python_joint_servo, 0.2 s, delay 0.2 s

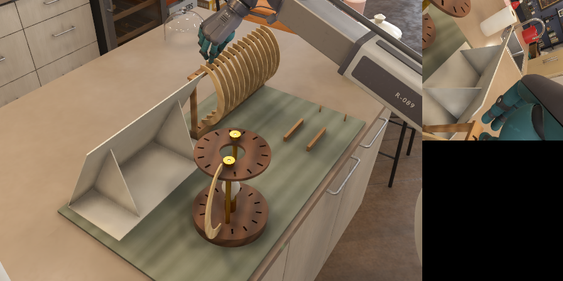R joints 21 108 183 36 -87 -93, 734 -149 1224, 35 -16 -92, 36 93 -2, 10, tips 15 35 121, 24 60 122, 6 60 123, -8 31 78, -18 32 70. Torso joints 709. Base. Camera 358 812 1776, 28 -72 -64, -93 -36 -1
arm.servo_j([0.369, 1.888, 0.183, 0.628, -1.513, -1.617])
arm.gripper.move(0.010)
arm.move_thumb(0.015, 0.035, 0.121)
arm.move_index(0.024, 0.060, 0.122)
arm.move_middle(0.006, 0.060, 0.123)
arm.move_ring(-0.008, 0.031, 0.078)
arm.move_little(-0.018, 0.032, 0.070)
torso.move(0.709)
base.move(0.000, 0.000, 0.000)

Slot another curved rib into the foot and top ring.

arm.servo_j([0.404, 1.818, 0.214, 0.688, -1.542, -1.755])
arm.move_index(0.024, 0.060, 0.123)
arm.move_middle(0.007, 0.059, 0.123)
arm.move_ring(-0.009, 0.031, 0.078)
arm.move_little(-0.018, 0.032, 0.071)
